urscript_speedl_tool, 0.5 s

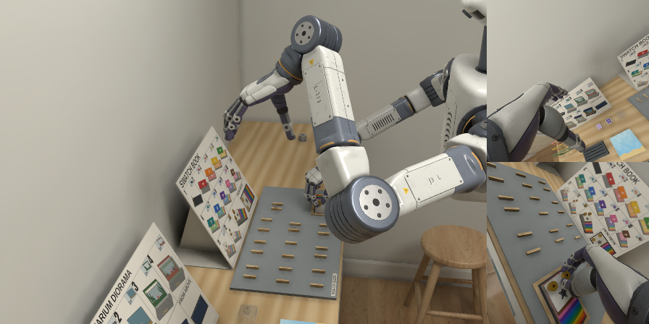R 228 967 1752, 0 100 0, -94 1 -34, 9, tips 14 35 124, 23 58 124, 6 59 125, -10 41 57, -21 41 51. L 27 466 1132, 0 100 0, 98 0 -19, 96, tips 15 12 123, 21 -106 124, 4 -106 125, -13 -107 122, -28 -104 102. Base. Camera 1015, -1 42 91, 100 2 0

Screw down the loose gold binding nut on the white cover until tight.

speedl(in_tool([0.002, 0.005, 0.000, -0.01, 0.01, 1.31]), a=5) # right
rq_move(255) # right
set_thumb([0.003, 0.001, 0.000]) # right
set_index([0.000, 0.000, 0.000]) # right
set_middle([0.000, 0.000, 0.000]) # right
set_ring([-0.001, 0.005, -0.003]) # right
set_little([0.000, 0.000, 0.000]) # right
speedl(in_tool([0.000, 0.000, 0.000, 0.00, 0.00, 0.00]), a=5) # left
rq_move(0) # left
set_thumb([0.000, 0.000, 0.000]) # left
set_index([0.000, 0.000, 0.000]) # left
set_middle([0.000, 0.000, 0.000]) # left
set_ring([0.000, 0.000, 0.000]) # left
set_little([0.000, 0.000, 0.000]) # left
set_base([0.000, 0.000, 0.000])
